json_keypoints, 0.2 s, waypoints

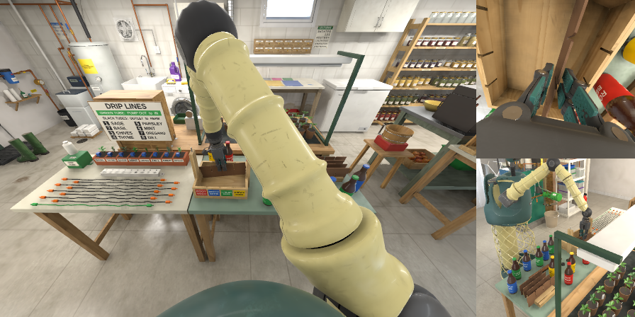R 785 -257 909, -6 -11 -99, 88 -47 0, 20. Base. Camera 128 -38 1515, 70 -34 -62, -44 -90 0
{"arm": {"points": [791.8, -243.6, 1028.1, 767.4, -247.8, 909.0, 802.6, -266.7, 909.1]}, "base": [0.0, 0.0, 0.000]}

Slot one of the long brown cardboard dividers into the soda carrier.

{"arm": {"points": [792.5, -242.3, 1027.7, 776.4, -252.9, 908.9, 794.0, -262.3, 909.0]}, "base": [-0.1, 0.0, 0.000]}
